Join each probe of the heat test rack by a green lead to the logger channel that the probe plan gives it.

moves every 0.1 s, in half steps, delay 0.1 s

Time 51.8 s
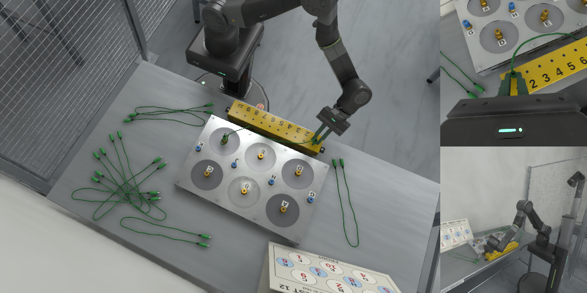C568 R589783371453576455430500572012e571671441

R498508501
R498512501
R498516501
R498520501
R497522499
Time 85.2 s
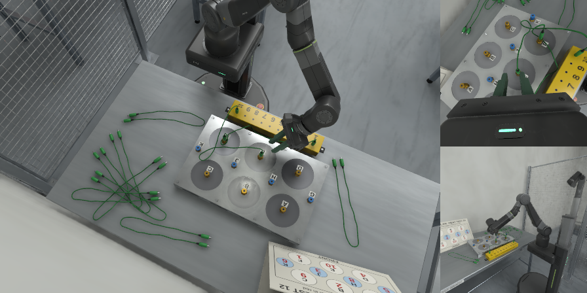C568 R544759358441578480477507597025e544656432

R435434520513454529500
R427458524517456534500
R426472526523458536500
R425478527524460535500
R423482528525462537500
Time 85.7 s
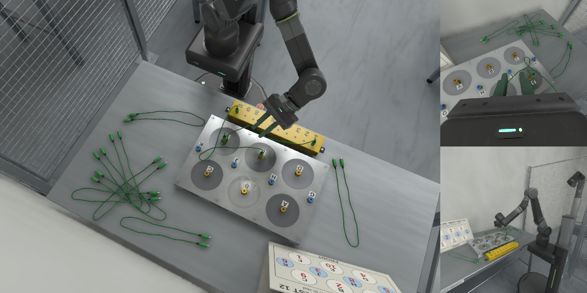C568 R525741364434564462436479574025e530642446

R423484528527464536500
R423488528529466535500
R422490531532468536500
R420490531532468536500
R418492532533470535500
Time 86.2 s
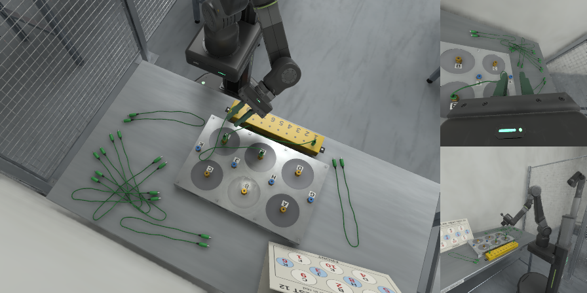C568 R505738371429553455430442542025e522638450

R416496533536472536500
R414496534538472536500
R413498537540474535500
R412500537540478535500
R410504538541480534500
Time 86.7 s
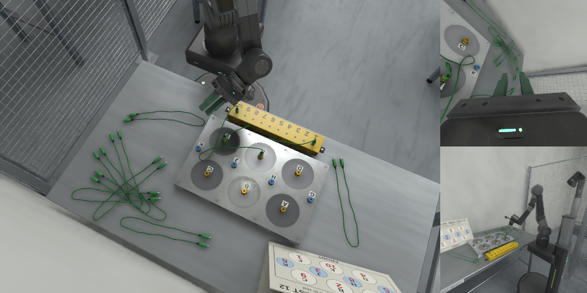C568 R482737380425545452449414498025e511634455

R408506539545480532500
R406508540547482532500
R404512541548484529500
R404516541550486528500
R407522542551488525500
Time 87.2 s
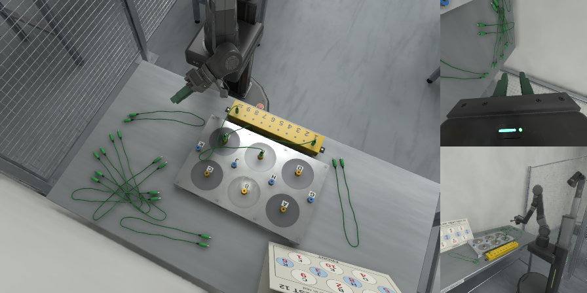C568 R456739391421542456481415452025e499633456

R409528541552488523500
R411534540553486520500
R416542538554484518500
R423554534556482512500
R431568531556482508500
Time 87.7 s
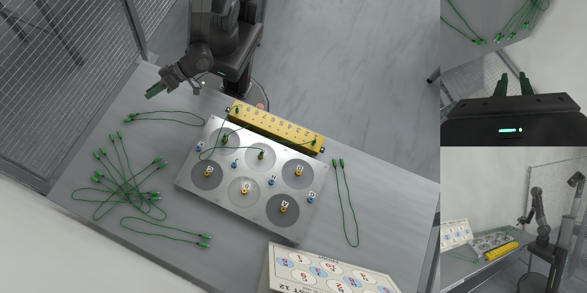C568 R429750403417546468508453412025e479638450

R439588530554482502500
R450610525549482496500
R467612519540486491500
R483594512526492490500
R496568506514496492500
